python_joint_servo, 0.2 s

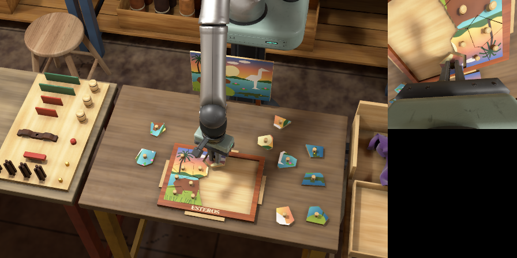R joints 6 49 10 90 -11 42 25, 616 12 40, 0 1 -100, -27 -96 -1, 11. Torso joints 588. Base. Camera 1502 222 1480, -55 -17 -81, -22 97 -5
arm.servo_j([0.106, 0.862, 0.180, 1.572, -0.192, 0.726, 0.431])
arm.gripper.move(0.011)
torso.move(0.588)
base.move(0.000, 0.000, 0.000)

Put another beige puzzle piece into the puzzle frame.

arm.servo_j([0.105, 0.870, 0.177, 1.569, -0.191, 0.721, 0.437])
arm.gripper.move(0.008)
